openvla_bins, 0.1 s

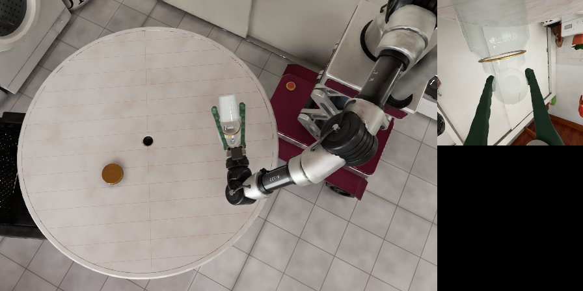R 31 -112 1088, -14 -96 26, -99 14 -3, 69. Camera 1931, -1 -26 -97

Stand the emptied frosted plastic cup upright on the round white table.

127 127 128 128 128 128 139
